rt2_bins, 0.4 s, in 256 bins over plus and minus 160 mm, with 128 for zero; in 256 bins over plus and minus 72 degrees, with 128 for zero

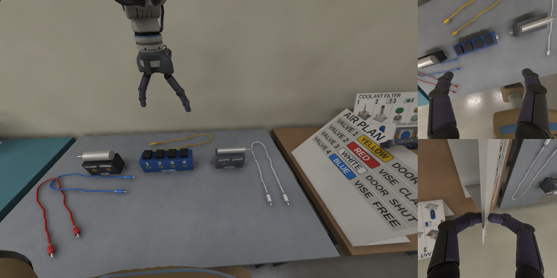R 533 -494 246, 46 32 -83, -26 94 22, 0, tips 0 -7 130, 0 8 130. L 453 227 367, 0 0 -100, 0 -100 0, 126, tips 0 75 146, 0 -74 147. Base. Head 12 42. Camera 100 14 582, 72 15 -68, 20 -98 0

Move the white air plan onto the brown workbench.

0 130 119 123 128 128 128 255 128 128 128 128 128 128 128 128 128 128 128 128 0 128 128 128 128 128 128 128 128 128 128 128
